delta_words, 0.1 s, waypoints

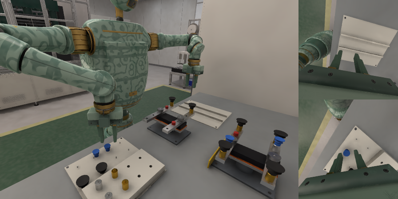R -144 339 435, 0 100 0, 99 0 11, 35. L 256 242 831, 0 100 0, 73 0 -69, 37. Base. Camera 393, 1 38 92, 100 -2 0

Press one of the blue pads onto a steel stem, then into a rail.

R left 7 down 5 near 5 tipaway 0 L right 2 away 1 tipaway 0 B499500500
